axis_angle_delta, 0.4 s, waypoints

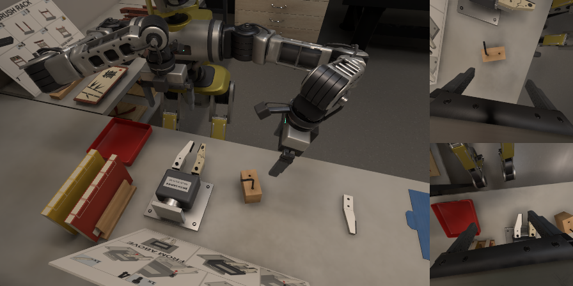R 277 32 176, 0 0 -100, 0 100 0, 110. L 403 335 170, -5 -23 -97, -100 7 4, 110. Base. Camera 774 268 638, -62 -14 -77, -18 98 -4

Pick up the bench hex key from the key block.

right position: 0.0 0.0 0.0; rotation: 0.75 0.59 -0.29 0.1
left position: 1.7 -3.5 3.2; rotation: 0.64 -0.06 0.77 20.9
base: 0.0 0.0 0.0
